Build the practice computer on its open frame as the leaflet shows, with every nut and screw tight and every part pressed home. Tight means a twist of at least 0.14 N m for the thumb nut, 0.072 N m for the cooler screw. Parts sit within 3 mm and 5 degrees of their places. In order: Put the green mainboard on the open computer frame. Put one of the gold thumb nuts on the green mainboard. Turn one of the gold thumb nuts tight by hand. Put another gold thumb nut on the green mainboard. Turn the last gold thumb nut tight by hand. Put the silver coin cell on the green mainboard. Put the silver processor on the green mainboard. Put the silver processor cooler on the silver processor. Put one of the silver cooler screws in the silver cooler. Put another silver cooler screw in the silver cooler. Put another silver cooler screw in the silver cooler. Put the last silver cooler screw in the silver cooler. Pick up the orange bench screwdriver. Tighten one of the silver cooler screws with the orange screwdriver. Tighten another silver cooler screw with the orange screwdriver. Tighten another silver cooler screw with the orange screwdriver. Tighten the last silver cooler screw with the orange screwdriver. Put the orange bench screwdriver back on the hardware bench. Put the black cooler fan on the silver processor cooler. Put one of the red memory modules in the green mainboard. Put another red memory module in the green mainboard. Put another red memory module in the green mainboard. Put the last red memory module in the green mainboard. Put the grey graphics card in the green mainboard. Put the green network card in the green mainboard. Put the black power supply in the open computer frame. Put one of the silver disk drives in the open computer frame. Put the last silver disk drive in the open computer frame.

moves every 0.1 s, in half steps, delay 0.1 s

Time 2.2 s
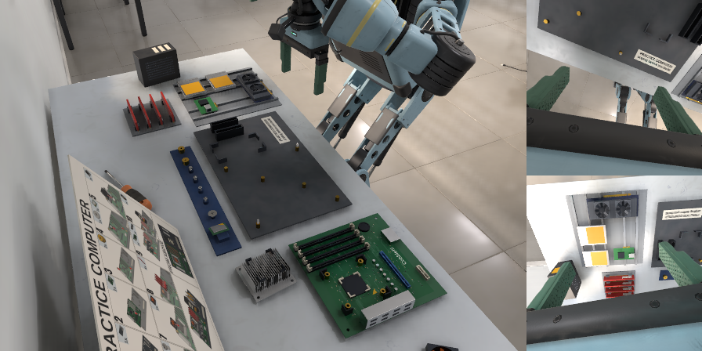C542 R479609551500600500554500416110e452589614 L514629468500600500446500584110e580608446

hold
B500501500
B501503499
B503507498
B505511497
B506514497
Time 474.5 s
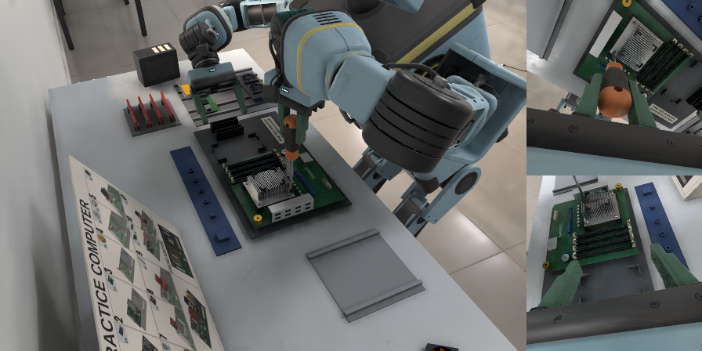C542 R469655472533557425408500460090e472637586 L507636426500600500437500577032e537579355

L500506500500558500500
L500506500500558500500
L500508500500558500500
L500506500500558500500
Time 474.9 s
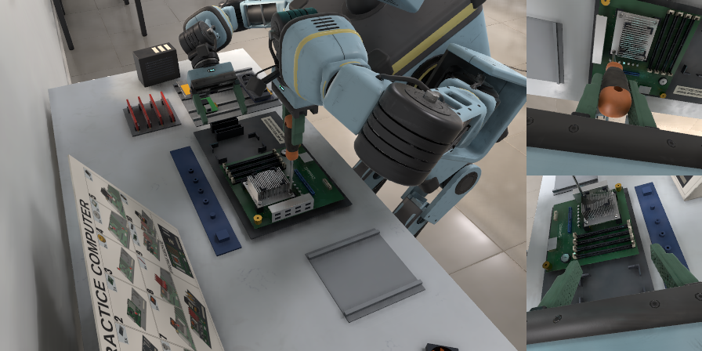C542 R469655472533557425408500460090e472637586 L507636426500600500475500597032e535583354

L500506500500558500500
L499506498502558499500
L499508498502558499500
L500508500500558500500
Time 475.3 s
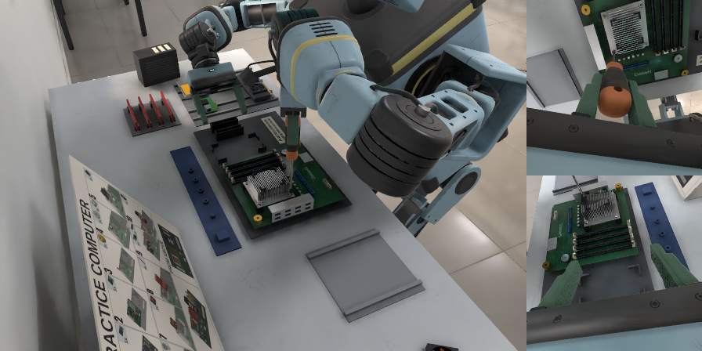C542 R469655472533557425408500460090e472637586 L507636426501600500518499598032e533587353

L500506500500558500500
L500506500500558500500
L500506500500558500500
L503508498501558502500
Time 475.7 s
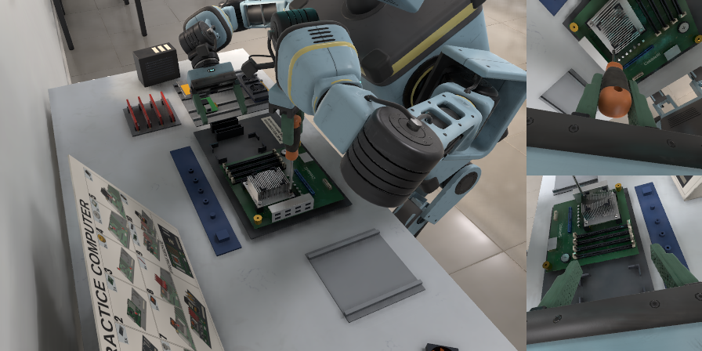C542 R469655472533557425408500460090e472637586 L507636426501600500562500578032e531591353

L500508500500558500500
L500506500500560500500
L500506500500558500500
L500508500500558500500
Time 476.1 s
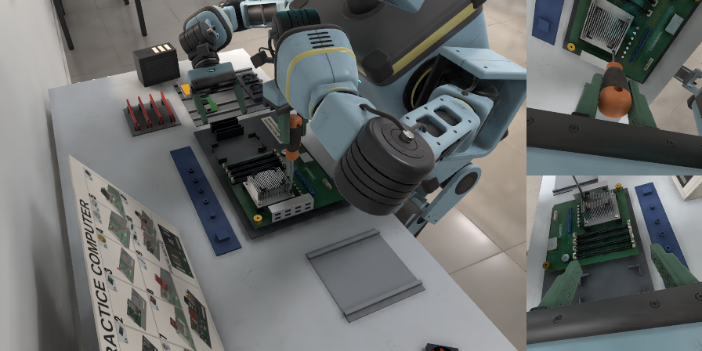C542 R469655472533557425408500460090e472637586 L507636426500600500587500550032e530595353

L500508500500558500500
L502506499500558500500
L502506499500558500500
L502506499500558500500
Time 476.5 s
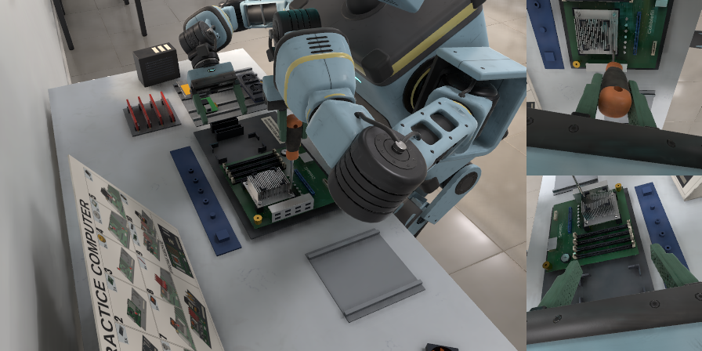C542 R469655472533557425408500460090e472637586 L507636426500600499600500509032e528599354

L498508501499558498500
L498508501499558498500
L502506499500560500500
L501506497502558499500
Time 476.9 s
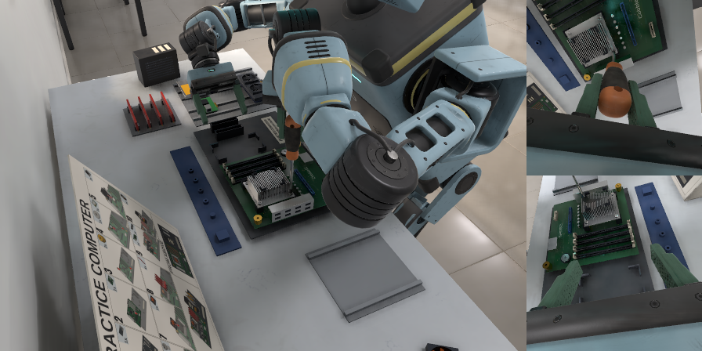C542 R469655472533557425408500460090e472637586 L507636426500600499594500466032e526602354

L500508496502558499500
L502508499500558500500
L500506500500558500500
L498506501499558498500
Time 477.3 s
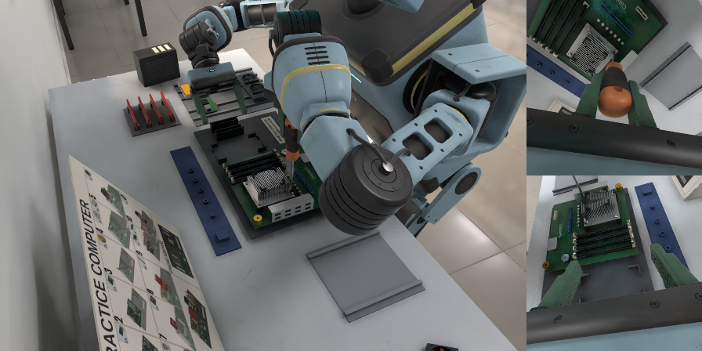C542 R469655472533557425408500460090e472637586 L507636425499600499571500429032e525606355

L498508501499558498500
L500508500500560500500
L500506500500558500500
L502506499500558500500
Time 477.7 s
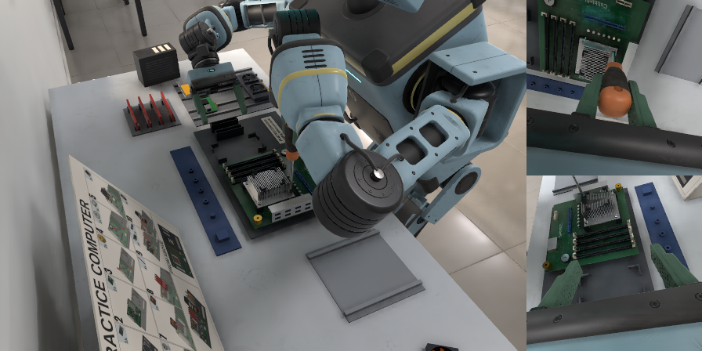C542 R469655472533557425408500460090e472637586 L507636426499600499534499406032e524609356

L502508499500558500500
L502508499500558500500
L502506499500558500500
L498506501499558498500
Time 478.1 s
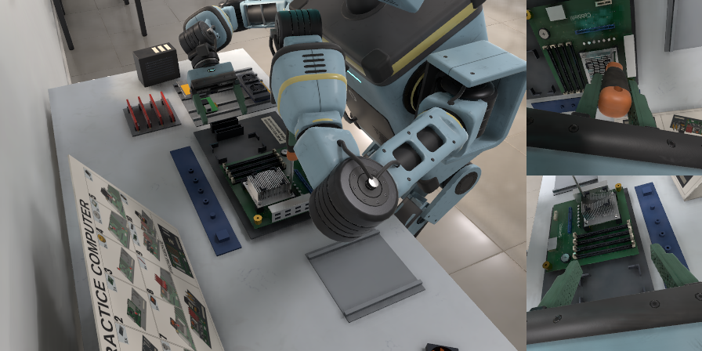C542 R469655472533557425408500460090e472637586 L507636425499600500492499400032e523613357

L498506501499558498500
L502508499500558500500
L502508499500558500500
L502506499500560500500
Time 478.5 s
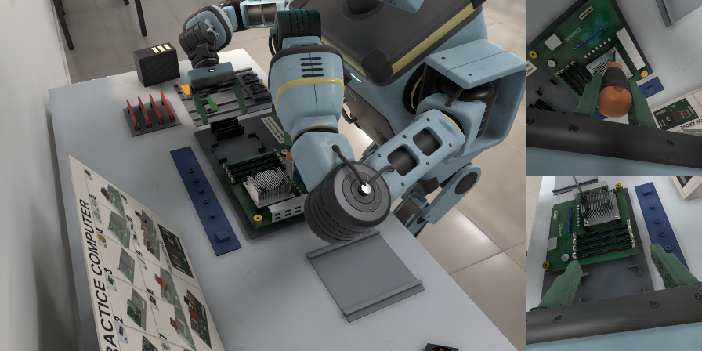C542 R469655472533557425408500460090e472637586 L507636426498600500451499413032e521616358

L498502501499544498500
L498498501499516498500
L502498499500498500500
L502498499500492500500
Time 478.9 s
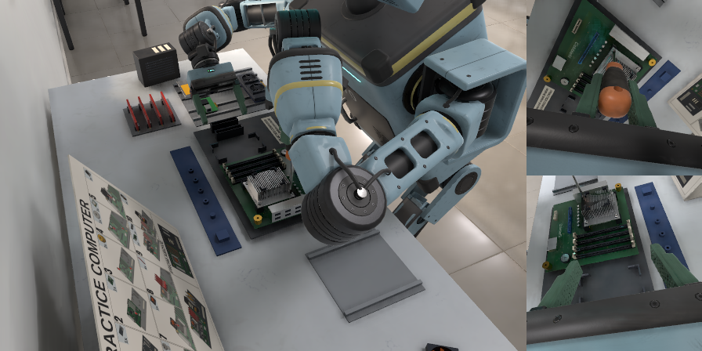C542 R469655472533557425408500460090e472637586 L507636426499600500432499427032e521616359

L502498499500494500500
L500496500
L500494500
L500494500
